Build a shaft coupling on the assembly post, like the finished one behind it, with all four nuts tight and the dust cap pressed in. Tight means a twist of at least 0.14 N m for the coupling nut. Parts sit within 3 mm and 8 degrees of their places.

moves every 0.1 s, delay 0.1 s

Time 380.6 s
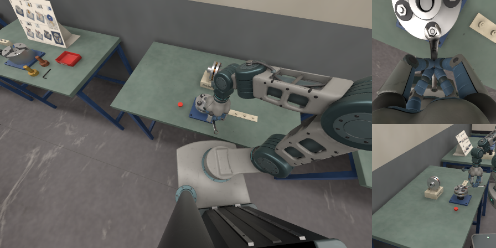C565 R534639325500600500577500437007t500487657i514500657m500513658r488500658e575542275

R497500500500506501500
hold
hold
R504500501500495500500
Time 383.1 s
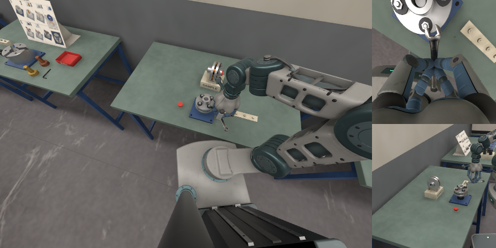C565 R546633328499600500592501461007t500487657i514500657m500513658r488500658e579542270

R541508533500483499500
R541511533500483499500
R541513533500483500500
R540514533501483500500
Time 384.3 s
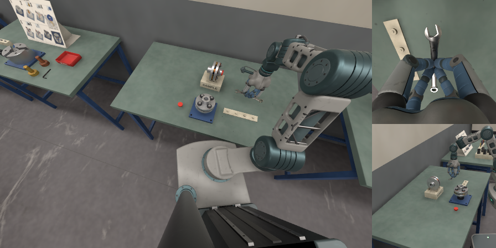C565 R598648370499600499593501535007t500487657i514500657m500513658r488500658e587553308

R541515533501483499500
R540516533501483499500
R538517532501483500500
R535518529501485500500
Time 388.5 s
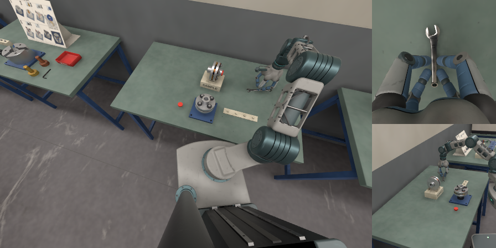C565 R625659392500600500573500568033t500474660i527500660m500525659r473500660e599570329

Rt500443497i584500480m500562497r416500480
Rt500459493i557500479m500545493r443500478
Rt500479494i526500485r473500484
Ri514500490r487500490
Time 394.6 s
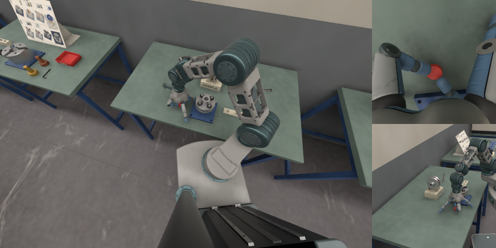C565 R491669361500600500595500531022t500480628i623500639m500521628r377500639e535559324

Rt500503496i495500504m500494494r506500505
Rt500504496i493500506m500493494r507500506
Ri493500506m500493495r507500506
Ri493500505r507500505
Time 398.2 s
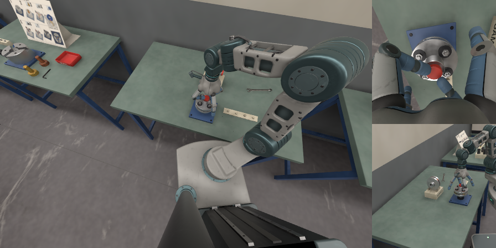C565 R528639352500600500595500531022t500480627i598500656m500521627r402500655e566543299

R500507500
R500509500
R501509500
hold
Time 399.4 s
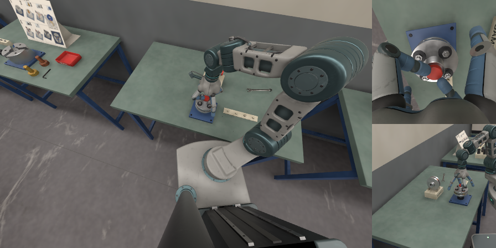C565 R528640352500600500595500531022t500480626i599500655m500521626r401500655e566543299

R500497500t500509493r499500499
R500497500
Rr501500500
hold
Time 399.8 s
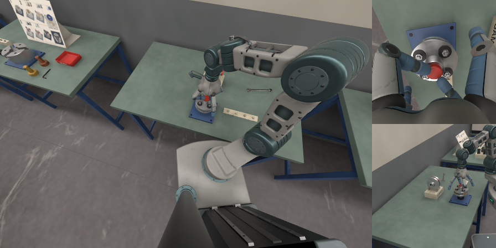C565 R528639351500600500595500531022t500480627i597500656m500521628r401500655e566543298

hold
R500499500t500504496m500493494r499500500
R500500500t500500499m500501500
Rt500498500m500502500
Rt500495500m500505500
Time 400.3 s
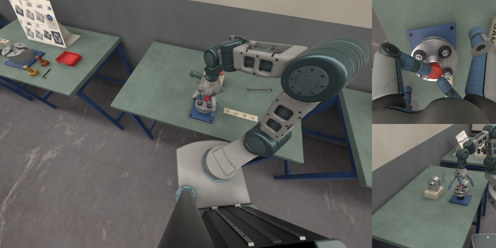C565 R528639351500600500595500531022t500480627i597500656m500521628r402500656e566543299

Rt500491501i508500496m500508500r493500496
R500499500i514500492m500507500r485500491
R500491500i519500488r480500487
R500480500i517500489r483500488
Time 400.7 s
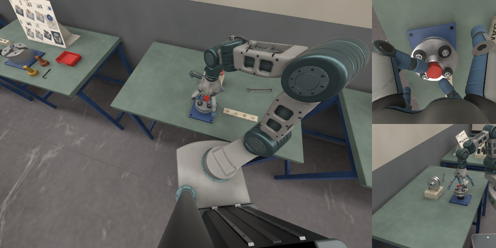C565 R528639351500600500595500531037t500472628i603500653m500527628r396500652e566543298

R502469498i513500491r489500492
R504461496i509500493r493500494
R509459491r496500496
R515461486
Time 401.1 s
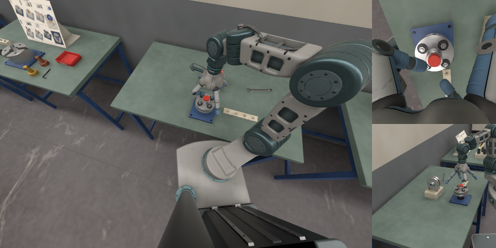C565 R529624350500600500595500531040t500470628i622500640m500529628r378500640e571542292

R520467480r498500499
R522474478i501500499
R519482481e511499476
R514488486
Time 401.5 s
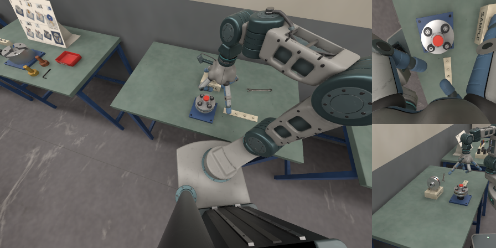C565 R537611342499600501595500531040t500470628i624500639m500529628r376500638e578542281

R507494492
hold
hold
hold
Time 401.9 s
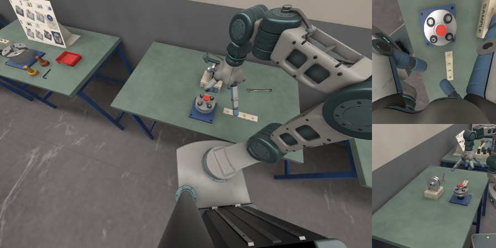C565 R540609340500600500595500531040t500470628i624500638m500529628r376500638e579542279

R501500500
hold
hold
hold
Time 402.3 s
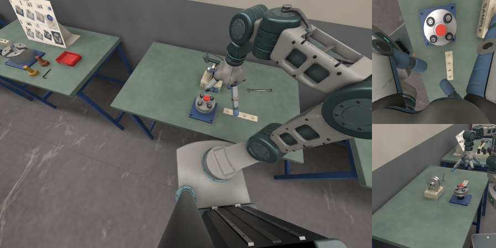C565 R540609340500600500595500531040t500470628i624500638m500529628r376500638e578542279

hold
hold
hold
hold
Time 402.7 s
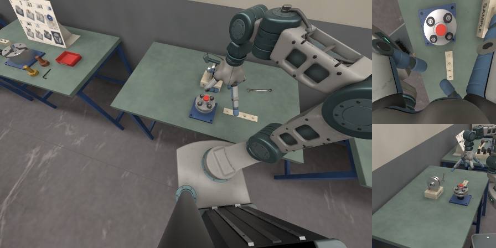C565 R540609340500600500595500531040t500470628i624500638m500529628r376500638e578542279

hold
hold
hold
hold
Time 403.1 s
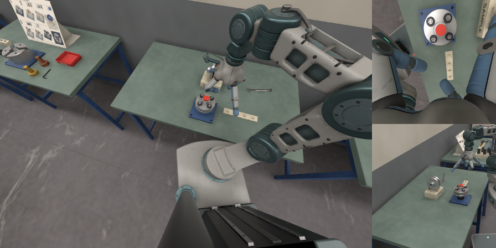C565 R540609340500600500595500531040t500470628i624500638m500529628r376500638e578542279

done
